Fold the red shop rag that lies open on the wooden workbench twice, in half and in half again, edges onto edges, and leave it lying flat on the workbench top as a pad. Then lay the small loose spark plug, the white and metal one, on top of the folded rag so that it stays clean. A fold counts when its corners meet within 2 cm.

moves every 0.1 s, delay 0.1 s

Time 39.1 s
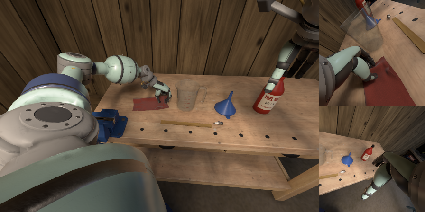C543 R579550323500600499577501564096t515488623i521606624m504606625r487607622e599505233 L510636405501600500401501488023t515472625i524433625m506434625r490460566e433555348

Lt500495499i500504500m500504500
Lt500495500i500504500m500504500
Li500504500m500504500
Lt500497500i500504500m500504500
Lt500495500i500504500m500504500
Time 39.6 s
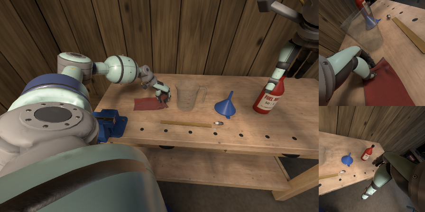C543 R579550323500600499577501564096t515488623i521606624m504606625r487607622e599505233 L510636405500600500401500488011t515466625i524439625m506440625r490460566e433555348

Li500504500m500504500
Lt500495500i500504500m500504500
Lt500495500i500504501m500504501
Lt500495499i500504500m500504500
Lt500493500i500505500m500505500
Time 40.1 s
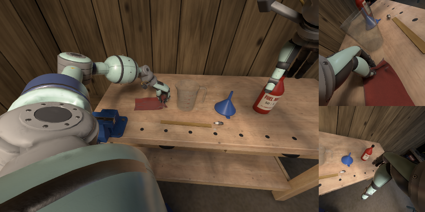C543 R579550323500600499577501564096t515488623i521606624m504606625r487607622e599505233 L510636405500600500401500488002t515462625i524445626m507446626r490460566e433555348

Li500507499m500506499
Lt500497499m500501500
Lt500492498i499504499m499503499
Lt501486496i498506498m499506497r500500498
Lt501481494i498507497m499508496r500500497
